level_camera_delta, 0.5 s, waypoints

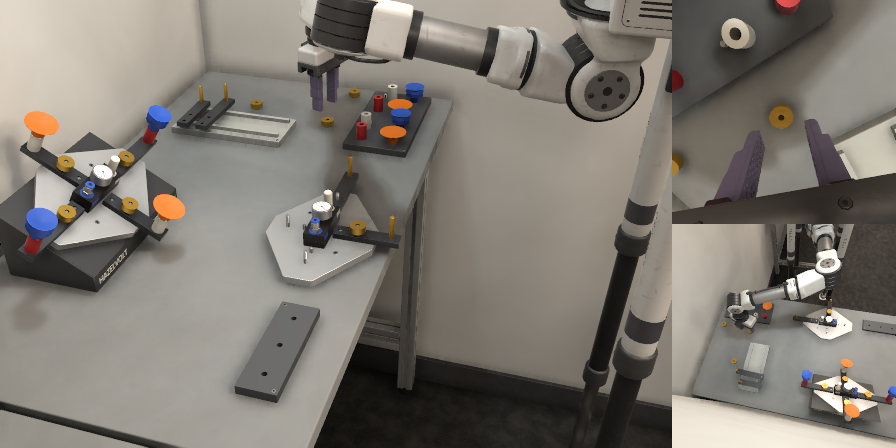R -27 657 1411, 0 100 -1, -57 0 -82, 39. Base. Camera 1573, 0 56 83, 100 1 0

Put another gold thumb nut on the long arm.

R504540499501493499500 B500500500
